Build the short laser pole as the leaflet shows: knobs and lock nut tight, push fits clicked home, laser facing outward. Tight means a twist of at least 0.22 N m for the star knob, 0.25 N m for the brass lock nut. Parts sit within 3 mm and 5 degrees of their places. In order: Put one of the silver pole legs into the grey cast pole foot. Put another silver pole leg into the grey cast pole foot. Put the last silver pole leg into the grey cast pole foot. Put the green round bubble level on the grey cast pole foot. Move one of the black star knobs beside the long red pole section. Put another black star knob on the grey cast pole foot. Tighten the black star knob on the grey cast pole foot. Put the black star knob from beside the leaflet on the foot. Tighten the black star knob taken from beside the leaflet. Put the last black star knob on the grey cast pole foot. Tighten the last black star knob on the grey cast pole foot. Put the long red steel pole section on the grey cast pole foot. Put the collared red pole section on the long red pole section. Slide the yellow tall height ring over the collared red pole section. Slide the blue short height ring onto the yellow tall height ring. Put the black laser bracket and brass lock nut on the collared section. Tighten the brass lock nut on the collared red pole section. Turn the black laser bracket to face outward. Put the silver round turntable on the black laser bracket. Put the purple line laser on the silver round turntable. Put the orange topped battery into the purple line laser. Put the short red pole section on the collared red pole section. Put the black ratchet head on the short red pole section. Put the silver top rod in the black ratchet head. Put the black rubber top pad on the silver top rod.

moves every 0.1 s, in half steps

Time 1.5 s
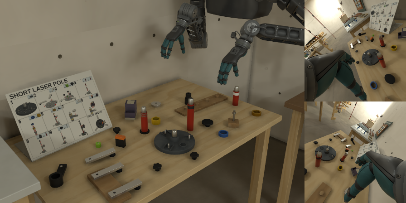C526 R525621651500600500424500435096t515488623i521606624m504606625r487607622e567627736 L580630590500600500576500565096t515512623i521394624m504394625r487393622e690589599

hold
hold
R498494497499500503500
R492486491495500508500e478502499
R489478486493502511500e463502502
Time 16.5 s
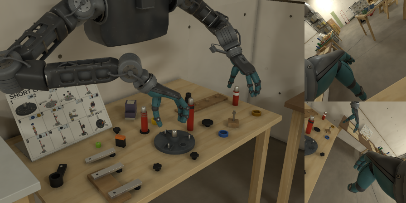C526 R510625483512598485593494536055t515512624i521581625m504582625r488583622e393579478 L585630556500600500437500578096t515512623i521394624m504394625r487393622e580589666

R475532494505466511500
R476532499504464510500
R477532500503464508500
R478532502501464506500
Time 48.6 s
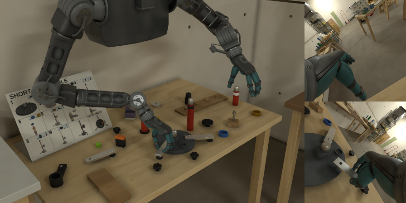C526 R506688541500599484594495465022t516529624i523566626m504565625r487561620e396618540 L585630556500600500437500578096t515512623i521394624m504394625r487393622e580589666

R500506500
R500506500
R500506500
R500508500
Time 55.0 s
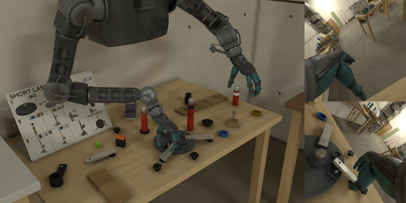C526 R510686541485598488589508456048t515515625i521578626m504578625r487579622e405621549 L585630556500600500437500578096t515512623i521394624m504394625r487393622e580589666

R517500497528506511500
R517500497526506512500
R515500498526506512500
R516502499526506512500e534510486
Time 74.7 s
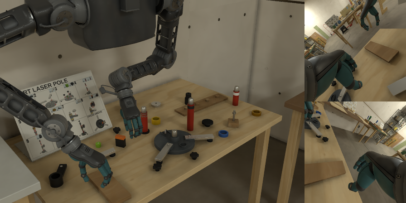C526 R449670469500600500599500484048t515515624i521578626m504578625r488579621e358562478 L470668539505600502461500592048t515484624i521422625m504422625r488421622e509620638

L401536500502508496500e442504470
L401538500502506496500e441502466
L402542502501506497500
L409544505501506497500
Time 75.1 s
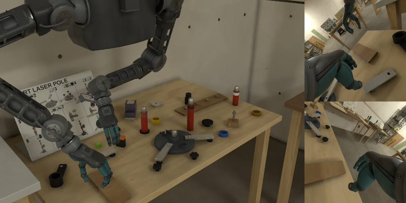C526 R449670469500600500599500484048t515515624i521578626m504578625r488579621e358562478 L448676539508600503466500594048t515484624i521422625m504422625r488421622e496621631

L432540505501504497500
L458532505
L482518502
L494506501
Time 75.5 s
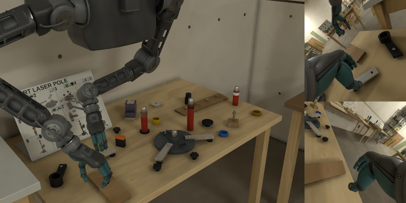C526 R449670469500600500599500484048t515515624i521578626m504578625r488579621e358562478 L438683540510599503467501594048t515484624i521422625m504422625r488421622e490620626

hold
hold
hold
L503508501
L503518501503502501500
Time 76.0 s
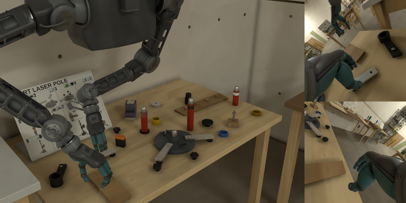C526 R449670469500600500599500484048t515515624i521578626m504578625r488579621e358562478 L438684541509600503468500595048t515484624i521422625m504422625r488421622e490620626

L503528501
L503534501
L504538502501500502500
L505536504
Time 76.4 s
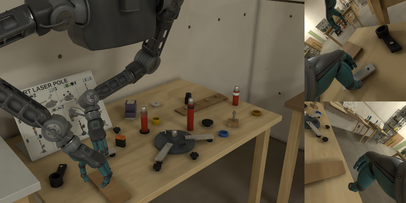C526 R449670469500600500599500484048t515515624i521578626m504578625r488579621e358562478 L439692541509600504468499595048t515484624i521422625m504422625r488421622e490621625

L505528504
L504520502
hold
hold
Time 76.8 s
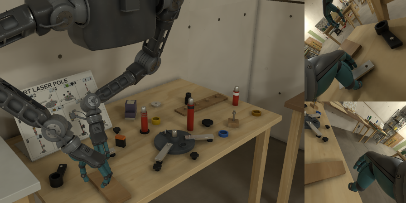C526 R449670469500600500599500484048t515515624i521578626m504578625r488579621e358562478 L439695541509600504468499595048t515484624i521422625m504422625r488421622e491621624

hold
Lt500494500i500505500m500505500r500505500
hold
Li500505500m500505500r500505500
Lt500496500i500505500m500505500r500505500
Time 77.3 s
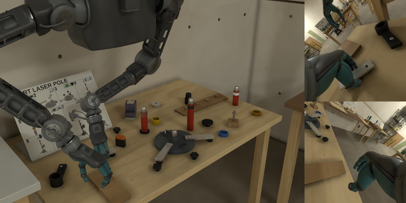C526 R449670469500600500599500484048t515515624i521578626m504578625r488579621e358562478 L439695541509600504468499595038t515479624i521427625m504427625r488426622e491621624

Lt500496500i500505500m500505500r500505500
Lt500496500i500505500m500505500r500505500
Lt500496500i500505500m500505500r500505500
Lt500496500i500505500m500505500r500505500
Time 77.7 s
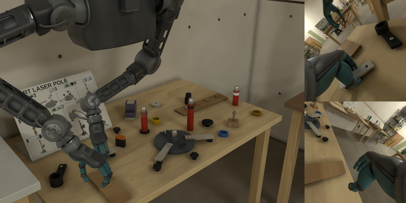C526 R449670469500600500599500484048t515515624i521578626m504578625r488579621e358562478 L439695541509600504468499595027t515475624i521433625m504433625r488432622e491621624

Lt500495500i500501500m500505500r500505500
Lt500499500i500501500m500501500r500506500
Lt500491498i500505499m500501499
Lt501484495i500510497m500503498r500502499
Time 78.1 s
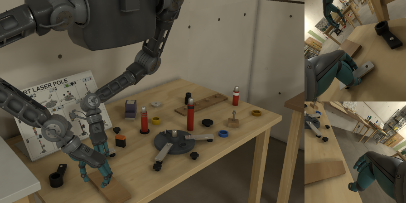C526 R449670469500600500599500484048t515515624i521578626m504578625r488579621e358562478 L439695541509600504468499595025t515474625i521434626m504435625r487437622e491621624

Lt502478493i500512496m500505498r500504499
hold
Li499513496m500506498r500503499
Lt501480494r501504499
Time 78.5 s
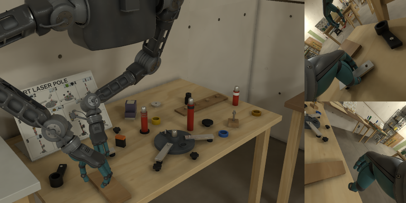C526 R449670469500600500599500484048t515515624i521578626m504578625r488579621e358562478 L439695541509600504468499595023t516473624i521434625m504436625r487438622e491621624

Lt500480494
hold
hold
L500482500
L500462500
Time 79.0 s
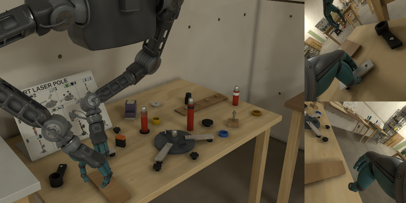C526 R449670469500600500599500484048t515515624i521578626m504578625r488579621e358562478 L439694541509600504468499595023t516473624i521434625m504436625r488438622e491621624

L503442501500498500500e502496515
L508432502500494500500e503496520
L525442506498484501500e503494524
L541462510498472501500
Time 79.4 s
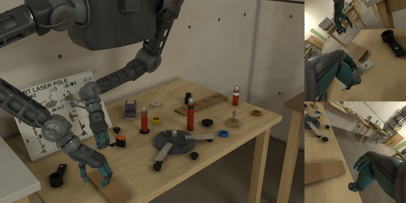C526 R449670469500600500599500484048t515515624i521578626m504578625r488579621e358562478 L442681542508600504463499593023t516473624i521435625m504436625r488438622e492620629

L550478512497468502500
L550486512496468500500
L551490513496466500500
L548490513497466502500
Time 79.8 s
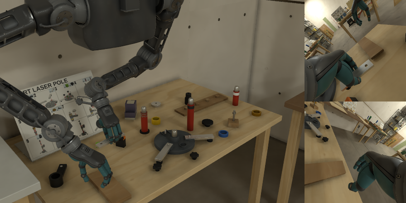C526 R449670469500600500599500484048t515515624i521578626m504578625r488579621e358562478 L452678545505600503441501581023t516473624i521435625m504436625r488438622e493618635

L551488513497466502500
L551486513497466502500
L549486514498468501500
L549488514498468501500t499479494i500512497r500504498
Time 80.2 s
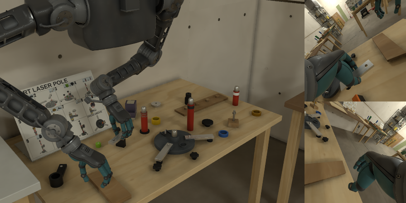C526 R449670469500600500599500484048t515515624i521578626m504578625r488579621e358562478 L463675548502600502423501563023t516473624i521435625m504436625r488438622e493616639

L548490513498466504500
L549492514499466503500e502496511
L546494516498468501500
L542496519497468499500
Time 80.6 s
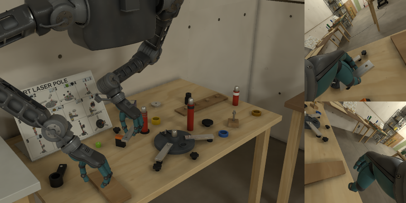C526 R449670469500600500599500484048t515515624i521578626m504578625r488579621e358562478 L474673551500600500409500542023t516473625i521435626m504436625r488438622e493615642

L538498523499466498500
L537500526499466498500
L537502526499466498500
L537502526498466497500
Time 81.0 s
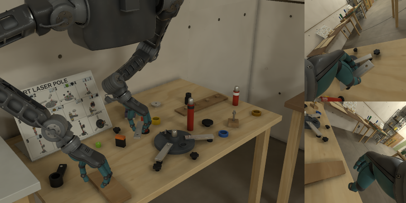C526 R449670469500600500599500484048t515515624i521578626m504578625r488579621e358562478 L482673556500600499402501517023t516473625i521435626m504436625r488438622e491613645

L535502525496468498500
L533502527497468499500
L535504525497466499500
L536504524497466499500
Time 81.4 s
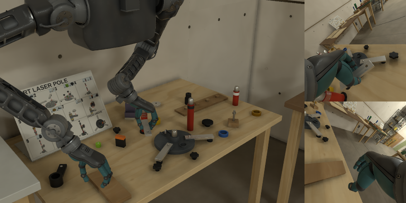C526 R449670469500600500599500484048t515515624i521578626m504578625r488579621e358562478 L490674562502600497400502492023t516473625i521435626m504436625r488438622e489610648

L536502527497468499500
L537502529499468498500e495494508
L535502530499466498500e495494508
L538502531497468499500
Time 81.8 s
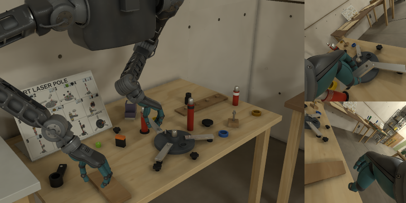C526 R449670469500600500599500484048t515515624i521578626m504578625r488579621e358562478 L498675568503600495406502467023t515473625i521435626m504436625r487438622e488609650

L539504544498474501500
L540506560498482501500
L533510569499490498500t499479493m501504499r500503499
L521514572
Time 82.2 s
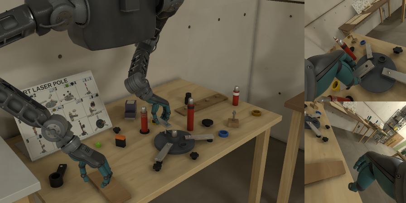C526 R449670469500600500599500484048t515515624i521578626m504578625r488579621e358562478 L506676580504600494411501454023t515473625i521435626m504436625r487438622e490603658

L500526564
L484538554
L483540534e511494510
L489534516
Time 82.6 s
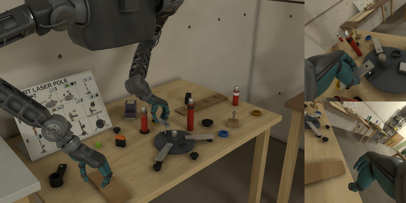C526 R449670469500600500599500484048t515515624i521578626m504578625r488579621e358562478 L504683592504600494411501454023t515473624i521435626m504435625r487437622e493599664

L497520502
hold
L500498500501500502500
L500498500
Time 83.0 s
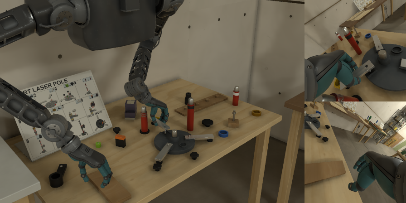C526 R449670469500600500599500484048t515515624i521578626m504578625r488579621e358562478 L504686592504600495411501454023t515473624i521435626m504435625r487437622e493599664

hold
hold
hold
L500502500503498501500
L500502500504496502500
